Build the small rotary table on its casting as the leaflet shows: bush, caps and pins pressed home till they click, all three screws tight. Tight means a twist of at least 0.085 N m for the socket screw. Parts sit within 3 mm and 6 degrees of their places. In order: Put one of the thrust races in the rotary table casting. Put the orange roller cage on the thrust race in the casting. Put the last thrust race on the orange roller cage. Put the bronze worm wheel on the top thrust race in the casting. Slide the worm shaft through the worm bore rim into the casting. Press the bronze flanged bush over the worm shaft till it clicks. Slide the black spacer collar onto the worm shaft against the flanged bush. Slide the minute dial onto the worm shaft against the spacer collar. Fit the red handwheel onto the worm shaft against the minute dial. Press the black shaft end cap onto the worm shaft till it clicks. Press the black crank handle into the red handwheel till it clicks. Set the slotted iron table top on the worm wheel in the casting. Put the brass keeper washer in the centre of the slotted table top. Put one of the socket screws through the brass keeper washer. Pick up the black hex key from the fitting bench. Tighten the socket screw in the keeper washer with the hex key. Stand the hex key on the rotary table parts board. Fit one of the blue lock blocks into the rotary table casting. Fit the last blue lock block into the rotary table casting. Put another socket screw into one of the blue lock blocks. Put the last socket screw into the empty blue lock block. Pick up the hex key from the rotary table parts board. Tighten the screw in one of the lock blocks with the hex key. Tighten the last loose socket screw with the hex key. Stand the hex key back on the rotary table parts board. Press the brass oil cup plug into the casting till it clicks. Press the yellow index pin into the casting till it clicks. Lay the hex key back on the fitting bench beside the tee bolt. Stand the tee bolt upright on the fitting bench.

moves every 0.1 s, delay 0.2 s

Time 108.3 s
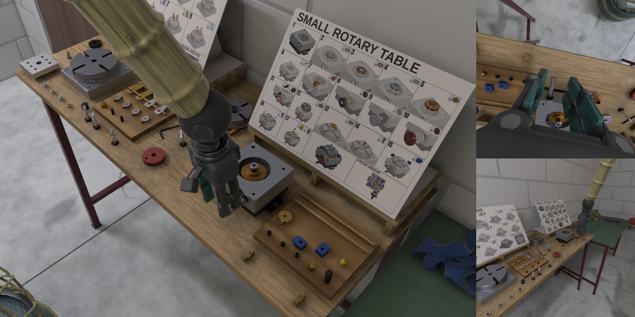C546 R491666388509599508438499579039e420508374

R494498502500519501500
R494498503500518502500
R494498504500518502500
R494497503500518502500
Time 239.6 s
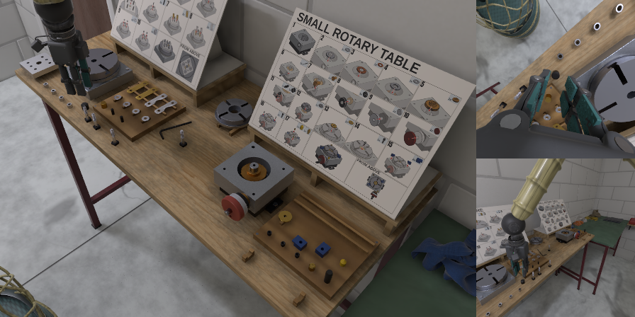C546 R391674493500600499518501598030e405522421

hold
hold
hold
R500499499
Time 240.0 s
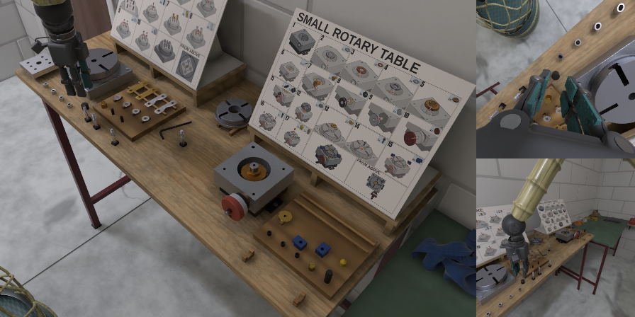C546 R390675494500600500518500598030e404522422

hold
hold
R500503500
R499506500
R498510501
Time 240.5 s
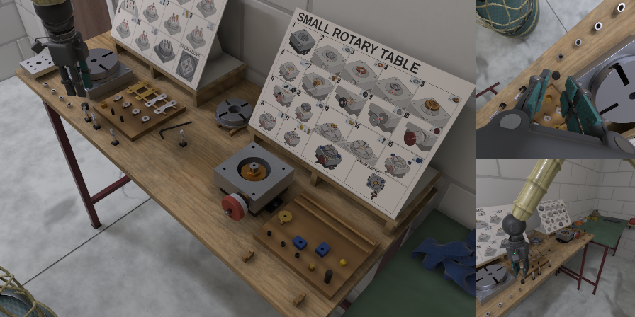C546 R391675493500600500518500598030e404522421

R498514500
R499517499
R499517499
R499514499
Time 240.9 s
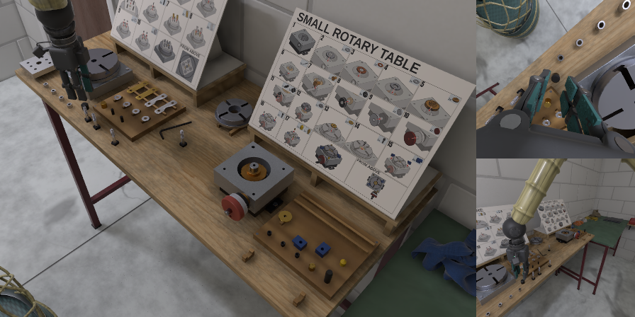C546 R390679493500600500518500598030e404524424

R499512500
R499511500
R500510500e504507504
R500507500
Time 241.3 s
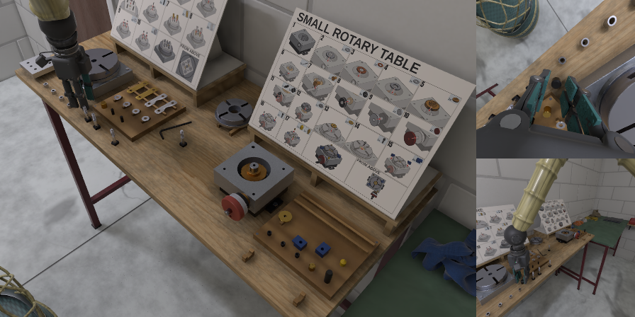C546 R390686493500600500518500598030e403527429

R500504500
hold
hold
R500500500
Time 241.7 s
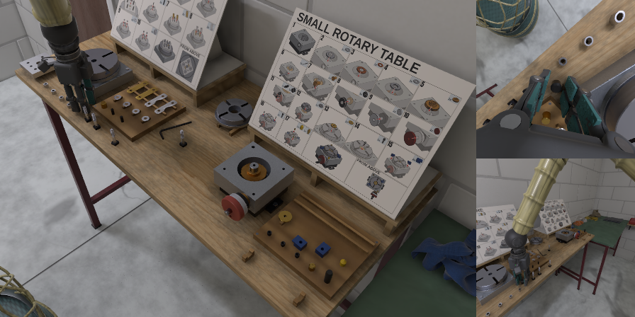C546 R390689493500600500518500598030e403530430

hold
hold
hold
R500500500500499500470
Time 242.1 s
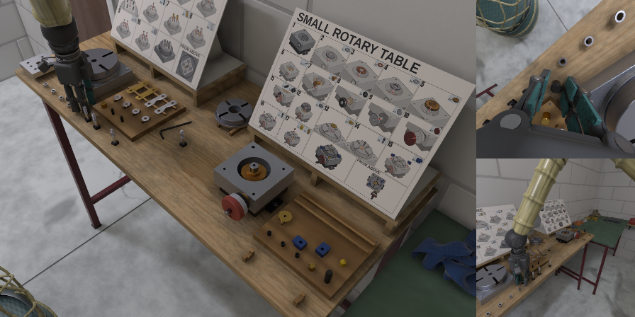C546 R390689493500600500518500598030e403530430

hold
hold
hold
hold
hold
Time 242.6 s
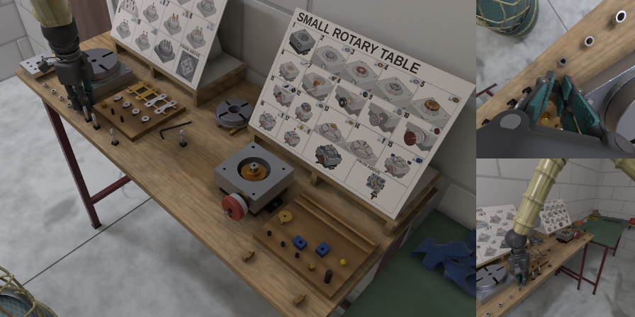C546 R390689493500600500517500599016e404530430

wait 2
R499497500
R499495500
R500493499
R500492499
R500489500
